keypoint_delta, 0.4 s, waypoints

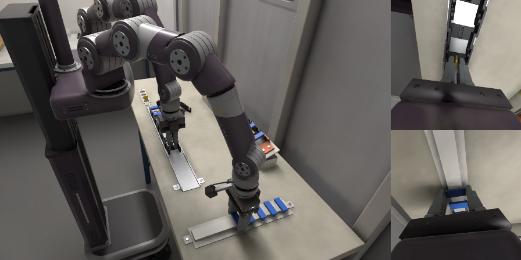R 133 629 434, 0 100 0, -36 0 93, 47. L -81 620 767, 0 100 0, 94 0 35, 12. Base. Camera 658, 1 59 81, 100 -2 0

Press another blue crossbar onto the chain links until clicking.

R497478502499500510504500491 L501480503499499501499499501 B500500500
